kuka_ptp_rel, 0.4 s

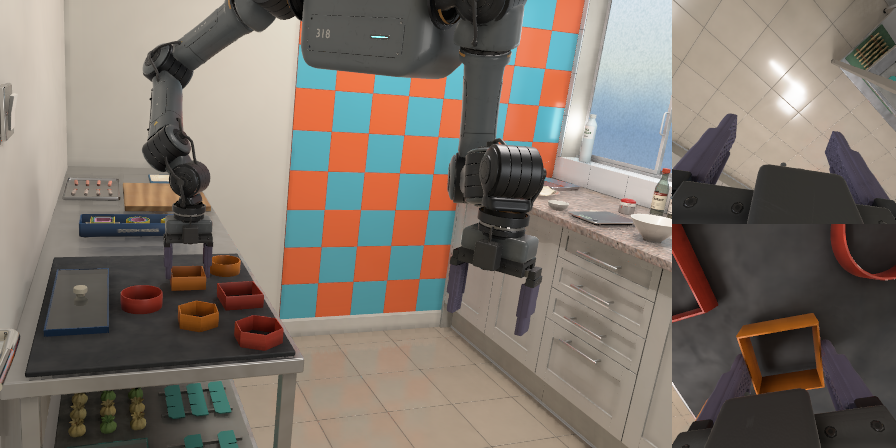R joints 19 57 -71 107 -50 -43 61, 239 -278 45, 0 0 -100, 83 -56 0, 71. L joints -16 -4 29 123 14 -107 -43, 274 421 190, 0 0 -100, 0 -100 0, 94. Torso joints 666. Base. Camera 1080 726 524, -78 -57 -26, -61 79 9

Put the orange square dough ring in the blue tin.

R: PTP_REL {A1 0.94, A2 4.42, A3 2.21, A4 6.87, A5 -5.85, A6 0.63, A7 5.49}
R: GRIP(68.3)
